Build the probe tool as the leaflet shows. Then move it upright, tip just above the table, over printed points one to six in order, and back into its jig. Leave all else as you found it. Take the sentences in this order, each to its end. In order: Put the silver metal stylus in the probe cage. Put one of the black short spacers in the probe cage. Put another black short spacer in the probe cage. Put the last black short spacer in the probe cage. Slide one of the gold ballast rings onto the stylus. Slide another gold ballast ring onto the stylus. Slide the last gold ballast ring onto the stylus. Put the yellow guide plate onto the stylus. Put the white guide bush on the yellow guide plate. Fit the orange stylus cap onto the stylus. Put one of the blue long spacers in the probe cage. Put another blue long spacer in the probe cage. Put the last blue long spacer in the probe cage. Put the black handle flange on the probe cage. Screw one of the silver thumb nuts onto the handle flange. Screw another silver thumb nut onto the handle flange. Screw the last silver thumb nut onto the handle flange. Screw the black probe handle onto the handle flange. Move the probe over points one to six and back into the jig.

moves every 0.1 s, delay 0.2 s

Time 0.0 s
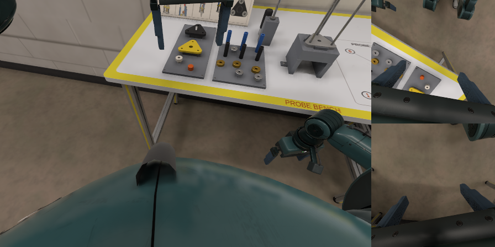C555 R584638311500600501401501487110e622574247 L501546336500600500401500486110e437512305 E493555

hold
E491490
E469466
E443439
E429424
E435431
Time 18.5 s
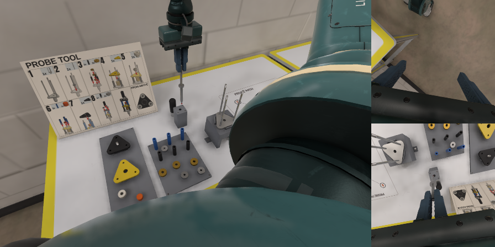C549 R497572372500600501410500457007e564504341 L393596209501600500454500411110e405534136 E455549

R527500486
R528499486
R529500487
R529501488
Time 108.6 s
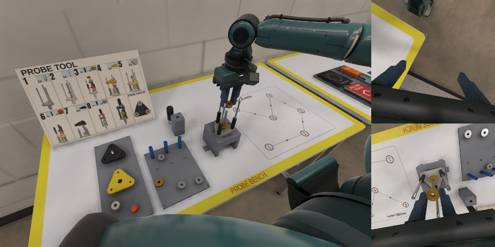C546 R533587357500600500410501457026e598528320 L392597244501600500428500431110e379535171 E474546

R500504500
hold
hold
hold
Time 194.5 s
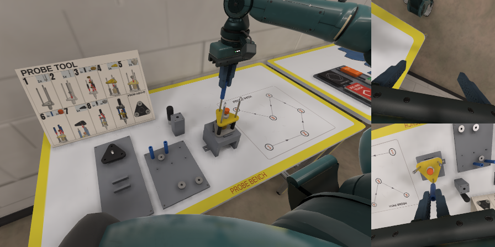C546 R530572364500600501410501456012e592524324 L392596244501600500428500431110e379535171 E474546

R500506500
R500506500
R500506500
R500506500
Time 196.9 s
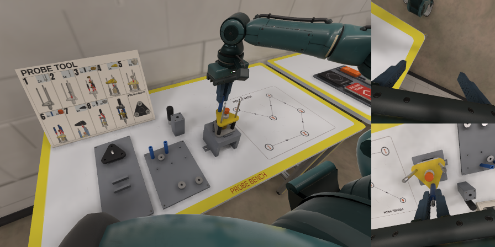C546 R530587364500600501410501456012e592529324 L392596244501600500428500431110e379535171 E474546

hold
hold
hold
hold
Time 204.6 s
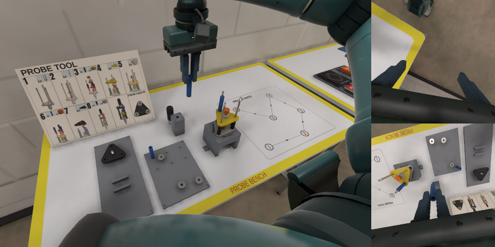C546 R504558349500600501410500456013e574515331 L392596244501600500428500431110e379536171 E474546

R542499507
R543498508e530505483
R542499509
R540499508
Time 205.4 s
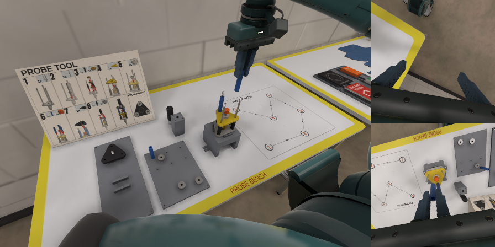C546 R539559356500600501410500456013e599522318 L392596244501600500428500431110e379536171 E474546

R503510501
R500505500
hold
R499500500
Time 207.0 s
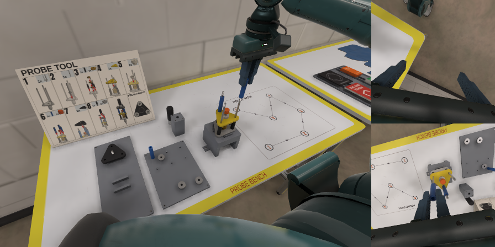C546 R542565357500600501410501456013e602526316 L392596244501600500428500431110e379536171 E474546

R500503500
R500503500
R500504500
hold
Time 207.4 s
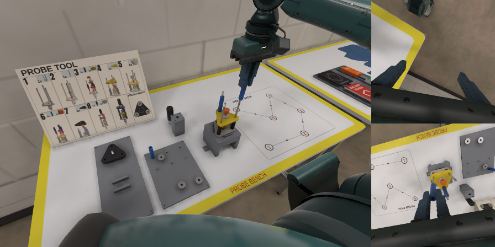C546 R542567356500600501410501456013e603526315 L392596244501600500428500431110e379536171 E474546

hold
hold
R500501500
hold
hold
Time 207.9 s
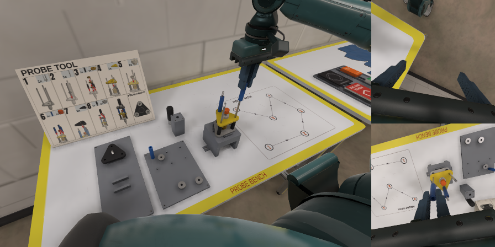C546 R542568357500600501410501456013e603526315 L392596244501600500428500431110e379536171 E474546

R500500499
R499501499
hold
R500501500
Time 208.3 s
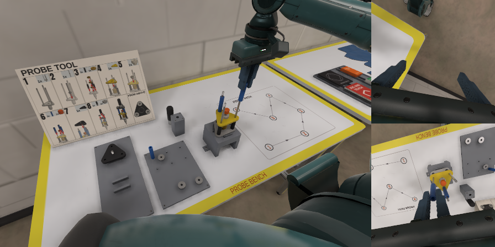C546 R542568356500600501410501456013e603527315 L392596244501600500428500431110e379536171 E474546

R500501500
R500501500
R500502500
R500503500
R500505501
R500507501
R500500501
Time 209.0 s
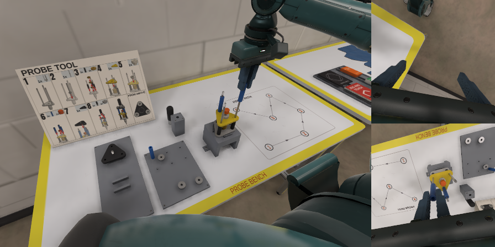C546 R542569356500600501410501456013e603527316 L392596244501600500428500431110e379536171 E474546

hold
hold
hold
R500500500
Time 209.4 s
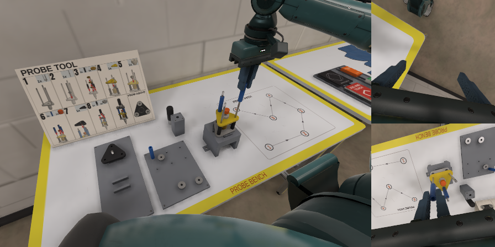C546 R542569356500600501410500456013e603527315 L392596244501600500428500431110e379536171 E474546

hold
hold
hold
R501500500
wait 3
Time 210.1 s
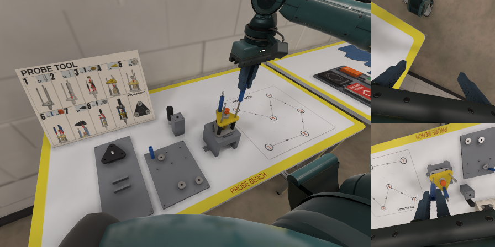C546 R542569356500600501410501456013e603527315 L392596244501600500428500431110e379536171 E474546

R500501500
R500502500
R500502499
R500502499
hold
R500501500
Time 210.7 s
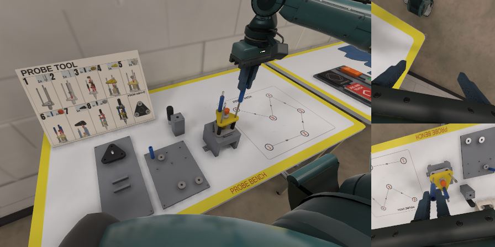C546 R542569356500600501410501456013e603527315 L392596244501600500428500431110e379536171 E474546

R500502500
R500504500
R501505500
R501505500
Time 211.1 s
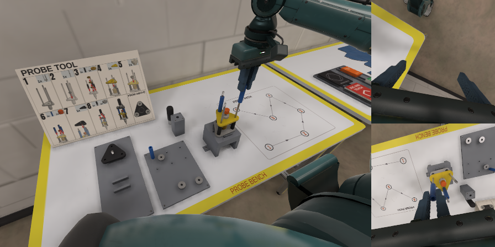C546 R542570356500600501410501457013e603527315 L392596244501600500428500431110e379536171 E474546

R500505500
R500506500
R500506500
R500506500
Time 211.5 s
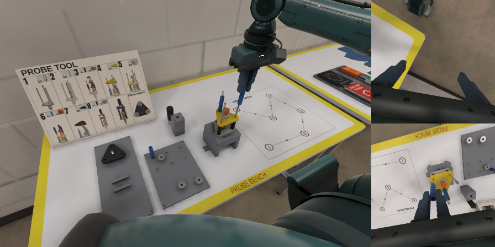C546 R542572356500600501410500456013e603528315 L392596244501600500428500431110e379536171 E474546

R500506500
R500506500
R500506499
R500506499
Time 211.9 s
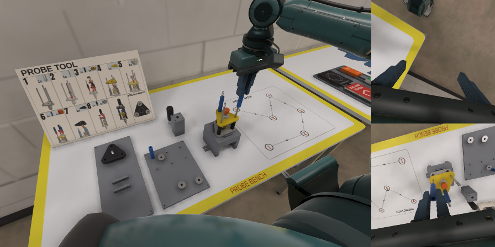C546 R542574356500600501410501456013e603528315 L392596244501600500428500431110e379536171 E474546

R500506500
R500505500
R500505500
R500506500
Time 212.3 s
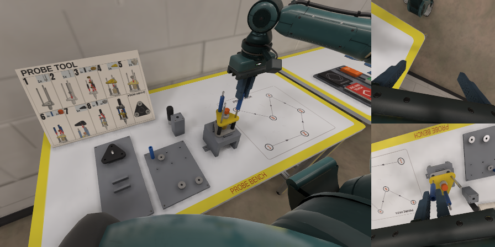C546 R542577356500600501410501456013e604529315 L392596244501600500428500431110e379536171 E474546

R501506500
R501506500
R501506500
R501506500
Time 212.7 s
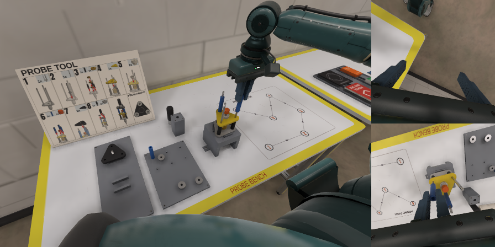C546 R542580356500600501410501456013e604530315 L392596244501600500428500431110e379536171 E474546

R501506500
R501507500
R501507500
R501506500
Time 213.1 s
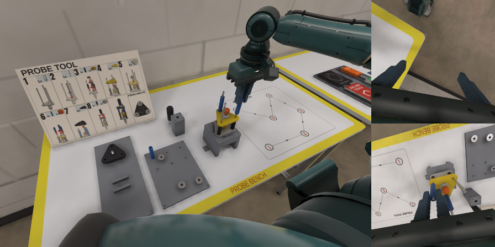C546 R542582356500600501410500456013e604530315 L392596244501600500428500431110e379536171 E474546

R501506499
R501506499
R501506500
R500505500
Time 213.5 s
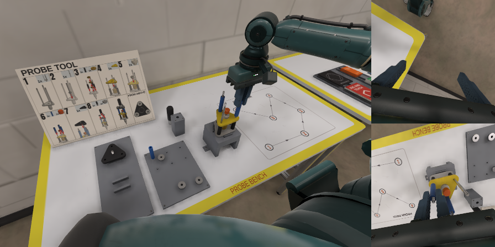C546 R542585356500600501410500456013e604531314 L392596244501600500428500431110e379536171 E474546

R500504500
hold
R500502500
hold
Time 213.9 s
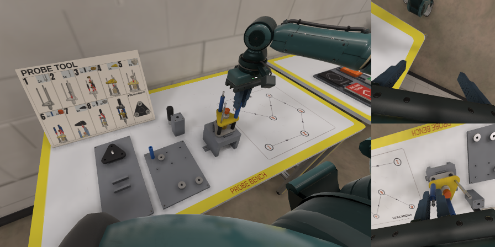C546 R542587356500600501410501456013e604531314 L392596244501600500428500431110e379536171 E474546

hold
R500500500
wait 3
R500500500500500500515
R500500500500500500513
hold
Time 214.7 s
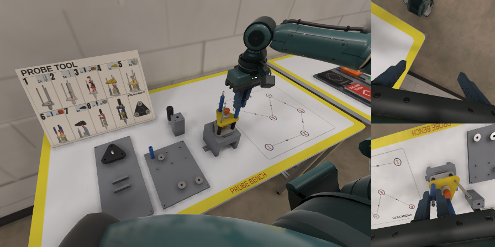C546 R542587356500600501410501456013e604531315 L392596244501600500428500431110e379536171 E474546

hold
hold
hold
hold
hold
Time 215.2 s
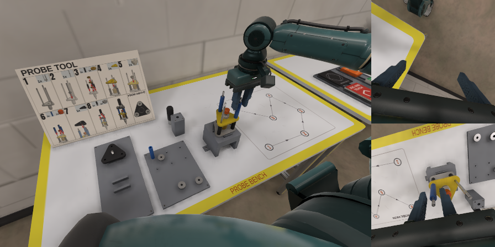C546 R542587356500600501410501456028e604531315 L392596244501600500428500431110e379536171 E474546

hold
R500497500
R499493501
R499486500
R500479499
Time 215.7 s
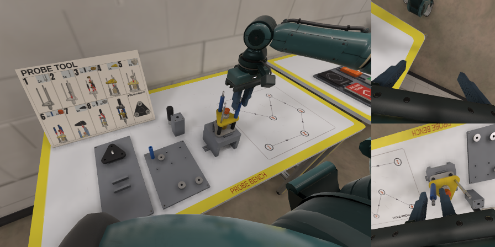C546 R542586356500600501410501456026e604531315 L392596244501600500428500431110e379536171 E474546

R499470498
R494467498
R479475495
R465486491
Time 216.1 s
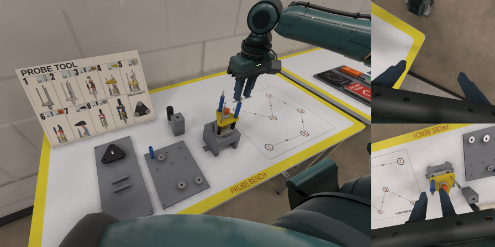C546 R542575356500600501410501457026e604530315 L392596244501600500428500431110e379536171 E474546

R458494490e475490520
R457498490
R457500490
R457501489500500500506
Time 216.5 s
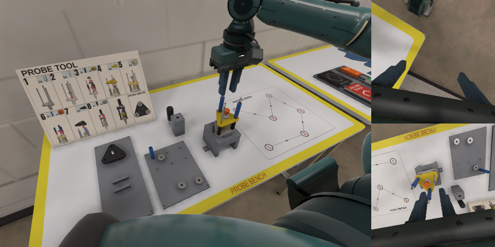C546 R527570352501600501410501457026e596527321 L392597244501600500428500431110e379536171 E474546

R456502489e467492516
R456502490
R457500490
R457499489
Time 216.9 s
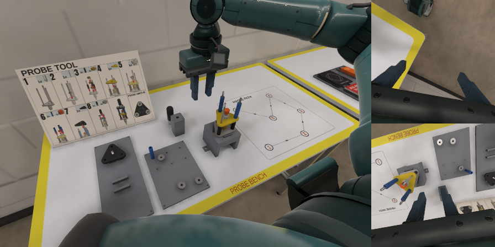C546 R508570347501600501410501457032e582523329 L392596244501600500428500431110e379535171 E474546

R456499490
R455499491
R456504490e460496506
R458510490
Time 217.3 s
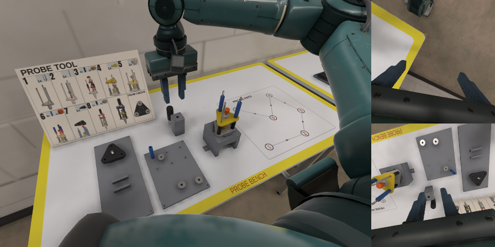C546 R492570343501600501410501457032e565521334 L392596244501600500428500431110e379536171 E474546

R465521491
R473531493
R483538496
R492542498500500501500e493518502
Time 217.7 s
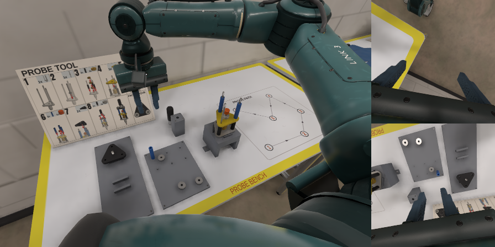C546 R473577339501600501410501457032e548522336 L392597244501600500428500431110e379536171 E474546

R498544499
R500544500
R500542500
R499538500
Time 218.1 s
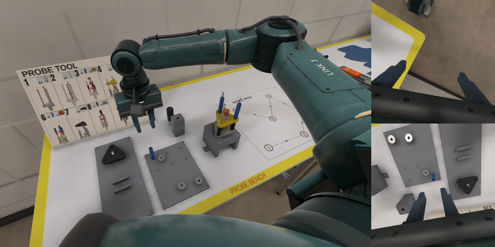C546 R469596338501600501410501457032e544530337 L392597244501600500428500431110e379536171 E474546

R499532499e496513500
R500526499 Le500504500
R500517500
R500510501
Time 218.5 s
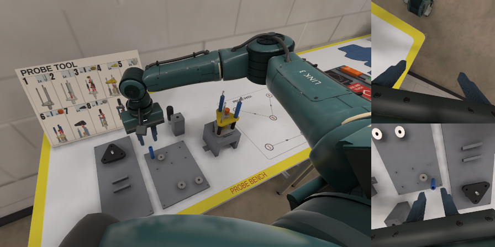C546 R469609337501600501410501456032e542536337 L392596244501600500428500431110e379535171 E474546

R501507500
R500501500
hold
hold
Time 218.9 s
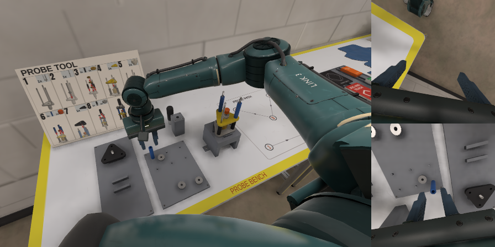C546 R469614337500600501410501456032e541539337 L392596244501600500428500431110e379535171 E474546

R500502501
R500504501
R500508501
R500511500
R501513500
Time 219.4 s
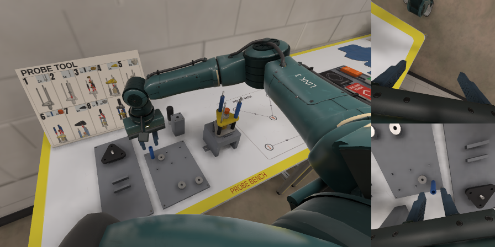C546 R469615338500600501410501456032e541540337 L392596244501600500428500431110e379536171 E474546

R500512500
R500509500
R500507499
hold
